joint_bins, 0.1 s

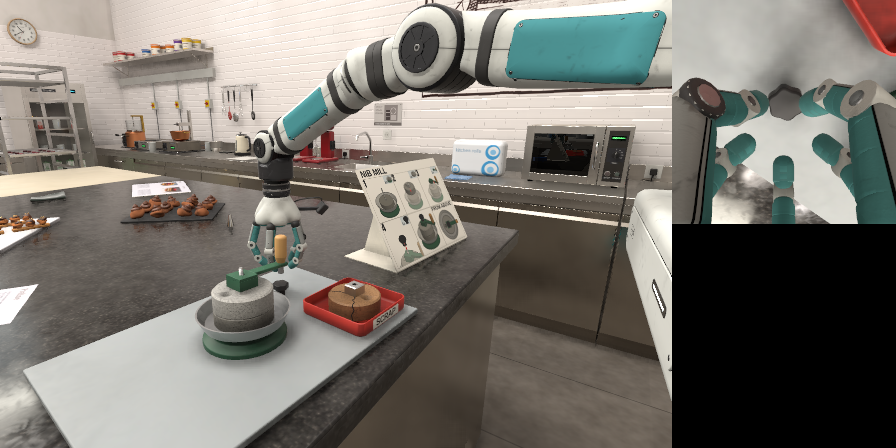R joints 14 74 42 0 64 -89, 772 -172 97, 0 1 -100, 26 97 0, 47, tips 0 -32 147, 30 -10 146, 18 26 147, -19 25 146, -30 -10 147. Torso joints 867. Camera 229 457 411, 51 -82 -27, -85 -53 -1

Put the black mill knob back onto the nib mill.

128 129 128 128 127 128 77 128 128 128 128 128 128 128 128 128 128 128 128 128 128 128 128
